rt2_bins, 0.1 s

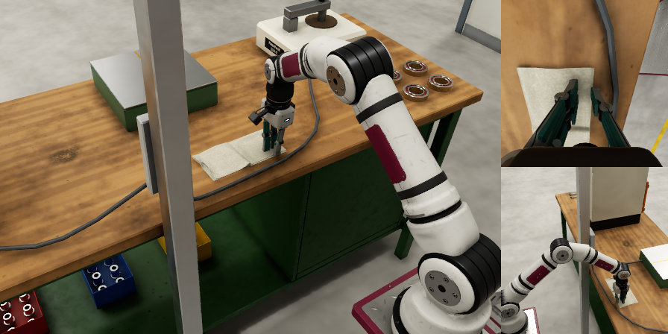R 254 -615 924, 1 -3 -100, -4 100 -3, 20. Camera 891 239 1775, -41 -63 -66, -85 53 3

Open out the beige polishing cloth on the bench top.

0 128 128 126 128 128 128 212
